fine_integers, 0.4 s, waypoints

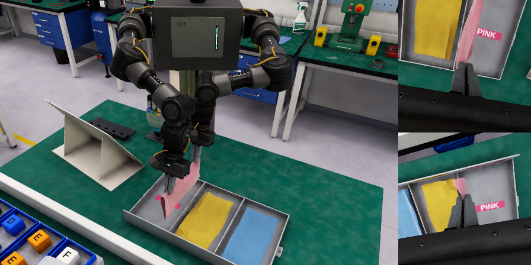R 664 -99 178, 23 -13 -97, -49 -87 0, 2. L 510 -12 178, 23 -13 -96, -49 -87 0, 3. Base. Camera 1361 -21 924, -81 2 -59, 2 100 1
66399,-9885,17800,29498,-7715,3931,227,50966,-1181,17838,29486,-7743,3968,282,0,0,0

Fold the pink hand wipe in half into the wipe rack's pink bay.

66795,-10092,16400,29489,-7722,3944,171,51362,-1388,16438,29488,-7750,3956,498,-83,0,10
